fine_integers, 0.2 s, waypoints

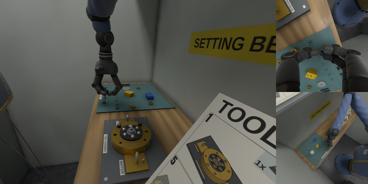R 571 -76 77, 1 1 -100, -68 74 0, 4, tips 0 -16 159, 15 10 159, -15 13 161. Camera 394 -649 328, 49 79 -37, 86 -51 5
57089,-7572,7748,-11373,29164,56,445,0,-1567,15860,1517,952,15913,-1517,1305,16070

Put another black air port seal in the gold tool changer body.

55995,-12684,8023,-11394,29230,-2,0,0,-1385,15778,1517,999,15915,-1517,926,15944
